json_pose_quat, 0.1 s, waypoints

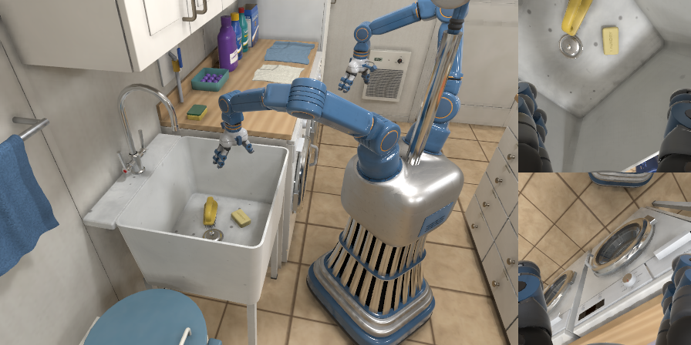R 398 -99 1041, 0 0 -100, 0 100 0, 115, tips 0 -72 116, 15 70 117, -15 70 117. L 356 539 923, 3 0 -100, 4 -100 0, 115, tips 0 72 115, 15 -71 117, -15 -70 117. Camera -598 1019 1650, 68 -42 -61, -53 -85 -1
{"right": {"position": [0.398, -0.099, 1.041], "rotation": [0.000, 0.000, -1.000, 0.000], "gripper": 0.115, "thumb": [0.000, -0.072, 0.116], "index": [0.015, 0.070, 0.117], "middle": [-0.015, 0.070, 0.117]}, "left": {"position": [0.356, 0.539, 0.923], "rotation": [0.002, -1.000, -0.018, -0.016], "gripper": 0.115, "thumb": [0.000, 0.072, 0.115], "index": [0.015, -0.071, 0.117], "middle": [-0.015, -0.070, 0.117]}}

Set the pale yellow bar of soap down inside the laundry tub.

{"right": {"position": [0.397, -0.099, 1.041]}, "left": {"position": [0.356, 0.540, 0.926], "rotation": [0.002, -1.000, -0.016, -0.016], "gripper": 0.114, "index": [0.015, -0.069, 0.118], "middle": [-0.015, -0.069, 0.118]}}
